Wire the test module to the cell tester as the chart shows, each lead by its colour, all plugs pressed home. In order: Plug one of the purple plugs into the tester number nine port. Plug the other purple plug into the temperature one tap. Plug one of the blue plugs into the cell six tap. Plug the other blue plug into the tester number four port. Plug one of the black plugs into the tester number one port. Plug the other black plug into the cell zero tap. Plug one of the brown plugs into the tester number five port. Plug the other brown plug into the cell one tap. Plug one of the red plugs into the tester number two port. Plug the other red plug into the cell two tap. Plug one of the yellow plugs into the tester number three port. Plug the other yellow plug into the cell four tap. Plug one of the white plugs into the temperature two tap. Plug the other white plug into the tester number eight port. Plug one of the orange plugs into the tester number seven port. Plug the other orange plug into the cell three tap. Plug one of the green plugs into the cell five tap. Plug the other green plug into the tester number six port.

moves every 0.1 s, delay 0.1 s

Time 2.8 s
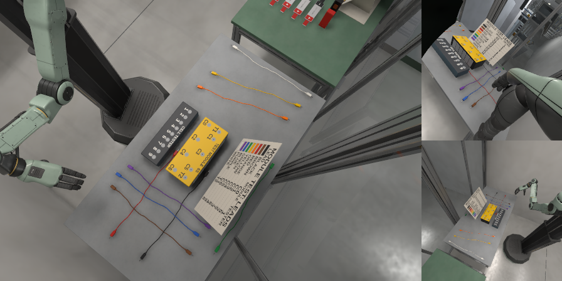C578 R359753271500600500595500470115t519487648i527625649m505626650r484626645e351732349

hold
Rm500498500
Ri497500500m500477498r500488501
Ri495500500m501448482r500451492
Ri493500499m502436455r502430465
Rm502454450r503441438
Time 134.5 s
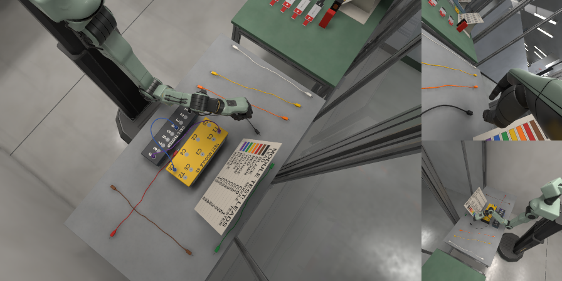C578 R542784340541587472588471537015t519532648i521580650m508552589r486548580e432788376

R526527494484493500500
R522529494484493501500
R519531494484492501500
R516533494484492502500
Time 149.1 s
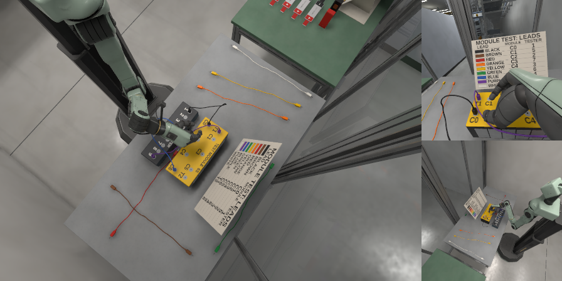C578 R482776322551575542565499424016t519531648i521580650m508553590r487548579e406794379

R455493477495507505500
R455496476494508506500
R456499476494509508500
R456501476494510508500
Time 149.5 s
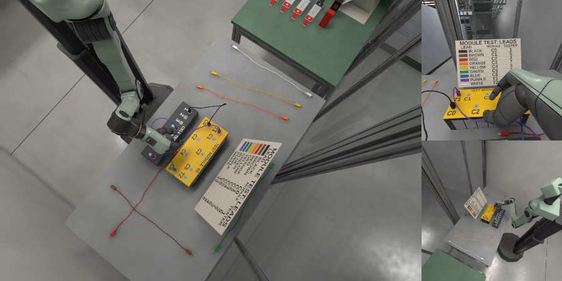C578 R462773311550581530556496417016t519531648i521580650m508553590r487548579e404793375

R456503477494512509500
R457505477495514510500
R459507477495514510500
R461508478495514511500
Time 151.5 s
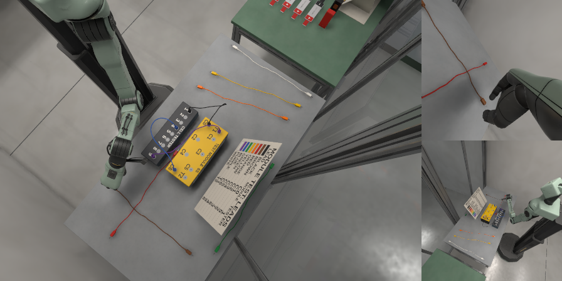C578 R395795268472595514458502409016t519531648i521580650m508553590r487548579e407788358

R489513487507508515500
R489513488507508516500
R490513488507507516500
R491514489507506516500
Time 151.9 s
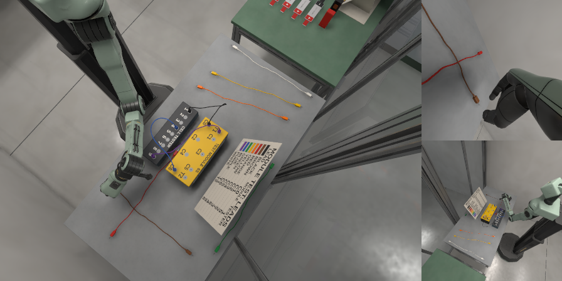C578 R389800263454584529447501415016t519531648i521580650m508553590r487548579e410785350

R492515490508506516500
R493515490508505515500
R494517491507504514500
R495518494506503512500
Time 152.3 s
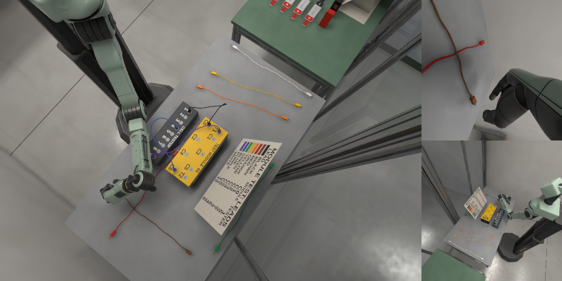C578 R385806259440567543440497420016t519531648i521580650m508553590r487548579e414780343

R496517496503502507500
R498515498
R499510500
hold
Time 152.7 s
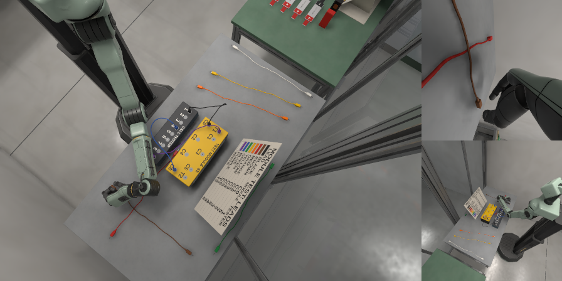C578 R384812258436562546439496421016t519531648i521580650m508553590r487548579e415779340

hold
hold
hold
R499507500500499500500
R499514501500498499500
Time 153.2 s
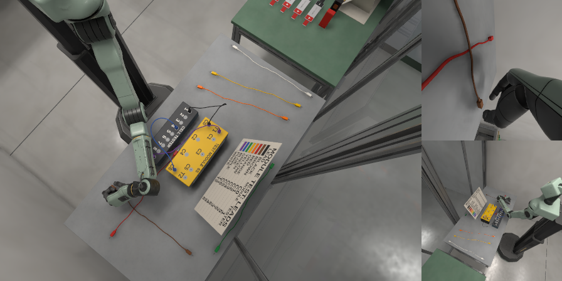C578 R384813258436562546439496421016t519531648i521580650m508553590r487548579e414779341

R499516501
R499513500
R500507500
hold
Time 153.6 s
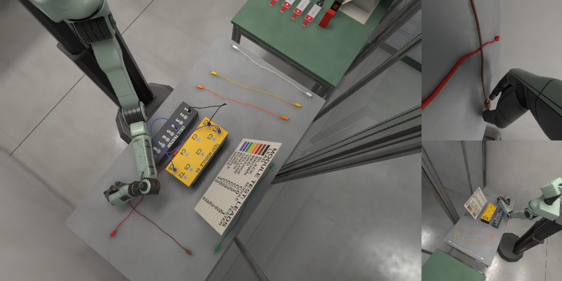C578 R383819258436562545440496420016t519531648i521580650m508553590r487548579e414780342

R500501500
hold
Rt502501500
Rt502505500i500496500
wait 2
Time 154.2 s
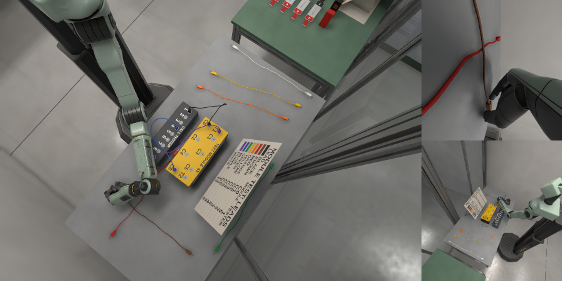C578 R383819258436563545440496420015t518532648i520580650m508553590r487548579e414780342

Rt502504500i501496500
hold
Rt501504500i500496500
Rt501504500i500495500
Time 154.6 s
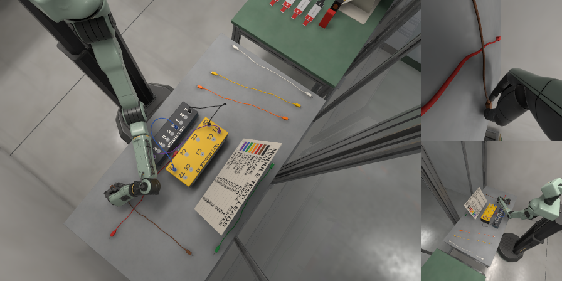C578 R383819258436563545440496420009t518537648i521576650m508553590r487548579e414780342

Rt501504500i500495500
Rt501504500i501494500
Rt501504500i501493499
Rt501504500i501492499
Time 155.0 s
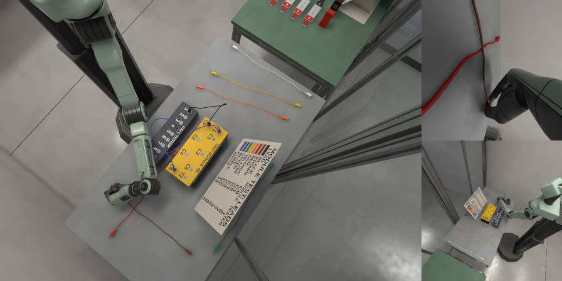C578 R383819258436563545440496420003t519541648i521573651m508553590r487548579e414780342

Rt501505498i501491497
Rt503519493i504478492m500499497r500501497
Rt504531486i506467484m500499496r500500496
Rt505534484i507464482
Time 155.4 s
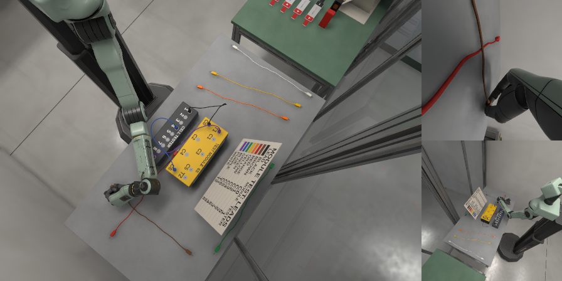C578 R383819258436563545440496420000t519543648i521570651m508553589r487548579e414780342

Rt505533485m500500496r500500497
Rm500500496r500500497
Rm500500496r500500497
Ri507464482m500500496r500501497
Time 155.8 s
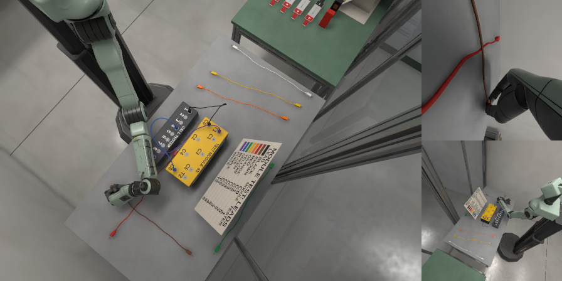C578 R383819258436562544440496420000t518545648i522570651m508552584r487548574e414780342

Rm500500496r500501497
R500500501
R500492501500500500500m500500497r500501497
R500482501498499499500t506530487i506467484m500501497
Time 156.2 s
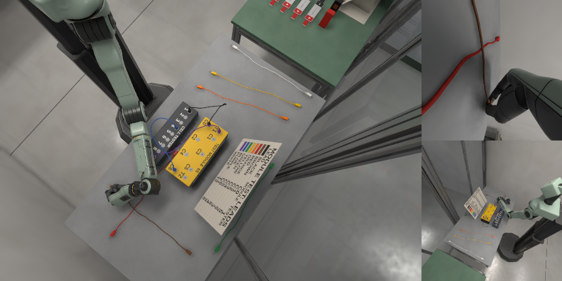C578 R383819258436562545440496420000t518544648i521570650m508552579r487549570e414780342

R499474503493498496500t505523491i505473489m500501497r500501497
R497471506490498494500t504517494i503479492r500501498
R495470509488498492500t505521492i504475490m500501499r500502499
R493471512488498491500t506526490i506471487
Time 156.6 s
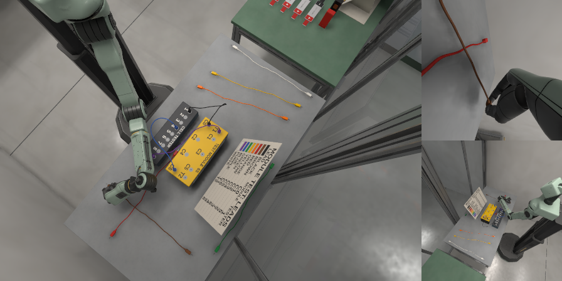C578 R383809259439570537442492419000t518544648i521570651m508553576r486551567e412783347

R491472516488498491500t506529488i506468485
R489472519488499490500t506533485i507465482
R487473522488499489500
R486474523488498489500
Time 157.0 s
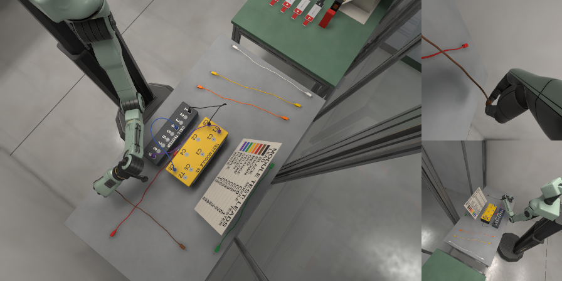C578 R379795266452586517443484420000t518544648i522570650m508554575r486552567e406789360

R488477523489498489500t507533485
R492480522491499490500
R497485517493500492500
R501490512496500494500
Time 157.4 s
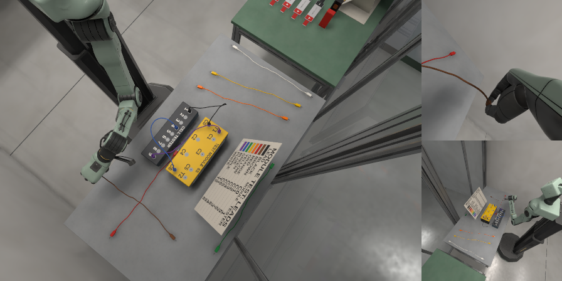C578 R375786276466594501442481421000t518544648i522570650m508554575r486552567e402791368

R502494507498500497500i506466483
R501498502t506526490i505472488
Rt505519493i503479492m500501499r500501499
R500500499501500500500t505515495i503483494m500500499r500500499
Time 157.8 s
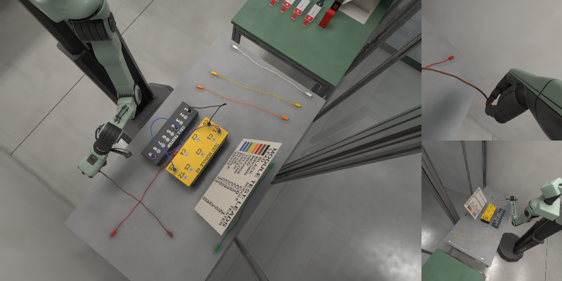C578 R376784278470596498441480421000t519544648i521570650m508554575r486552567e402792369

R500500500i503483494
Rm500500501r500499501
B497500504
B490500514
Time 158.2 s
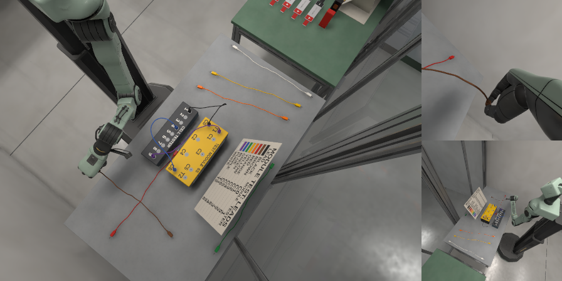C578 R376784278470596499441481421000t520543648i522570650m508555575r486552567e402792369

B482500527
R499499502 B474499538
R500499502 B467499548
B463498553
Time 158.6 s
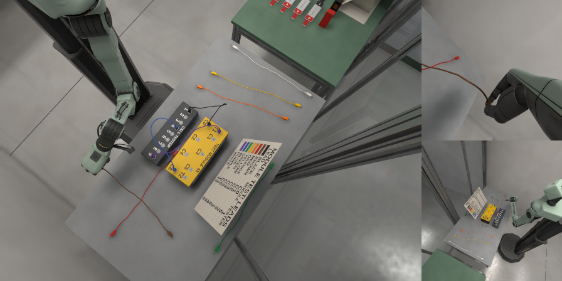C578 R381784283471596496449481416000t520543648i522570650m508555575r486552567e397792377

B460498558
B459498558
B461498556
B465498551
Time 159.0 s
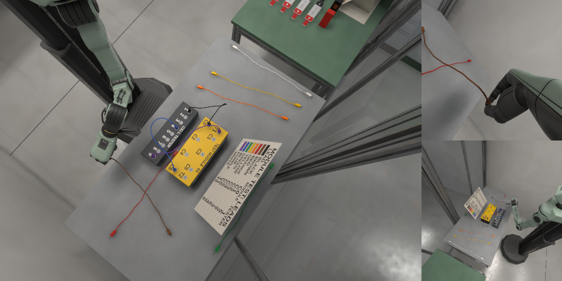C578 R387784293472596492463481409000t520543648i522570650m508555575r486552567e390792387

R501500499 B470498543
B476499533
B484499521
R500501499 B493500510
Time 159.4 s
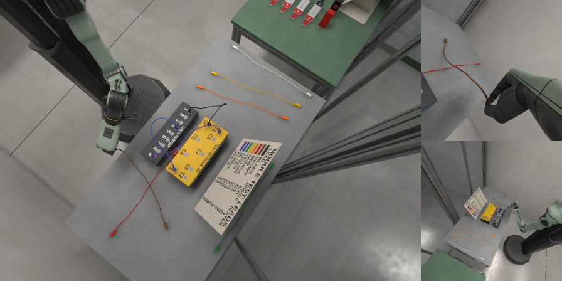C578 R392784303473596488476481405000t520543648i522570650m508555575r486552567e381792397

R500501499
hold
hold
Rt502516495m500499500
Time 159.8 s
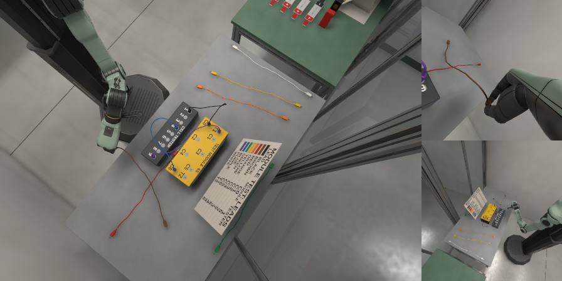C578 R392784304473596487477481405000t520543648i522570650m508555575r486552567e380792397

hold
hold
hold
R502496505499500497500
